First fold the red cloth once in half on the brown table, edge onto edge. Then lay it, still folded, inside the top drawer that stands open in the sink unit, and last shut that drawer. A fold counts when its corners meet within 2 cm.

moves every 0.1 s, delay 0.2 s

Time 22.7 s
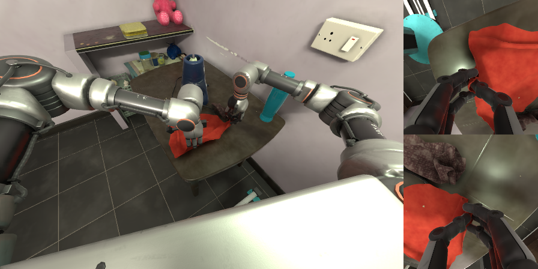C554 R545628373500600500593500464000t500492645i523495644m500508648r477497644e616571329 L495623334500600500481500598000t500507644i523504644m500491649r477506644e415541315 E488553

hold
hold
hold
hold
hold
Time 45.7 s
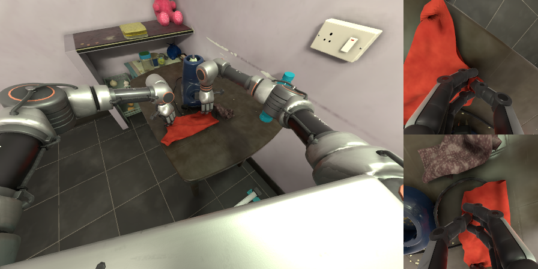C554 R509633395500600501536501407000t500493644i523495644m500509649r477497644e574574343 L457640380500600500412500548000t500507644i523504644m500491649r477506644e409555313 E488553

R499496498500488500500 L498502503500499500500
R500498499500493500500
hold
hold
hold
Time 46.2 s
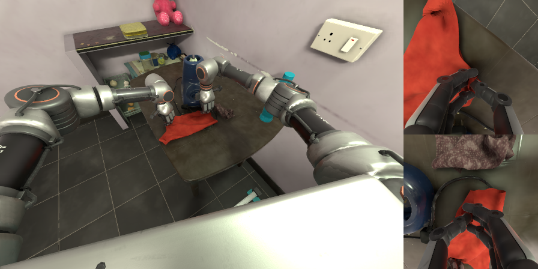C554 R509632394500600501554501416000t500493644i523495644m500509649r477497644e575573343 L456641381500600500411500546000t500507644i523504644m500491649r477506644e410556313 E488553

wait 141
L502495499500501500500
L504489497500502500500
L505483495500503500500
L506479493500504500500
L507476493500504500500
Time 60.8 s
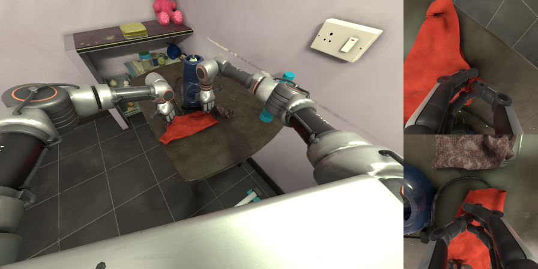C554 R509632394500600501554501416000t500493644i523495644m500509649r477497644e575573343 L457639380500600500412500547000t500507644i523504644m500491649r477506644e409555313 E488553

L507475493500504500500
L507474494500505500500e498481499
L507474495499505500500
L506475496499505500500
L505477496499504500500
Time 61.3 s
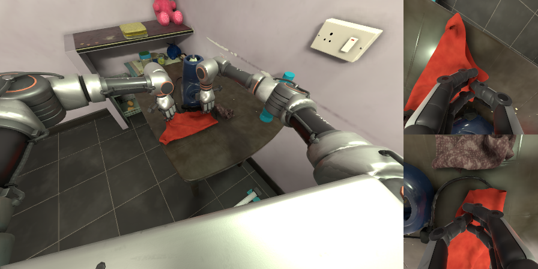C554 R509632394500600501554501416000t500493644i523495644m500509649r477497644e575573343 L460626377500600501416500554000t500507644i523504644m500491649r477506644e407546312 E488553

L503481498500503500500
L502486498500503500500
L502492499
hold
hold
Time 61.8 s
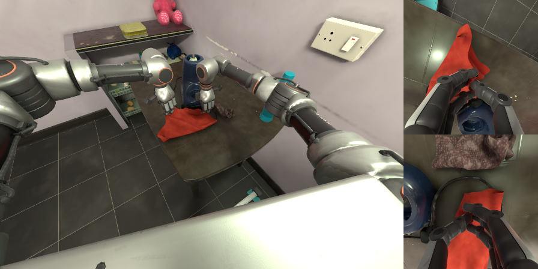C554 R509631395500600501554501416000t500493644i523495644m500509649r477497644e575573343 L463613375500600500421500561000t500507644i523504644m500491649r477506644e406540312 E488553

hold
hold
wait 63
R499500500500505500500 L498500504500496500500
R499501501500511500500 L497502508500492500500
R498503502500515500500 L496506510500490500500
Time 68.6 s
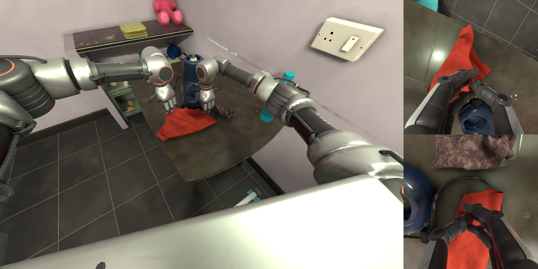C554 R509631394500600501553501415000t500493644i523495644m500509649r477497644e575573343 L463613375500600500420500560000t500507644i523504644m500491649r477506644e407540312 E488553

R498504502500519500500 L494511512500488500500
R498504502500522500500 L493518513500485500500e508507503
R498505502500524500500 L493522512500484500500e508510503
R498507502500525500500 L493524512501485500500
R498508502500524500500 L493526512501486500500
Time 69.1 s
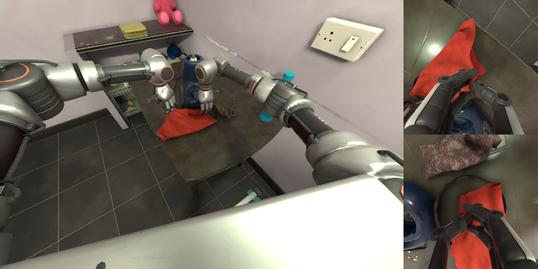C554 R508632395500600501526501403000t500493644i523495644m500509649r477497644e573574343 L460618381500600500410501543000t500506644i523504644m500491649r477506644e410543313 E488553

R497509503500523500500 L493526511500487500500
R497510503500522500500 L494526510500488500500
R498510502500520500500 L495524509501489500500
R498509502500518500500 L496522507501490500500
R498508501500514500500 L497519506501492500500
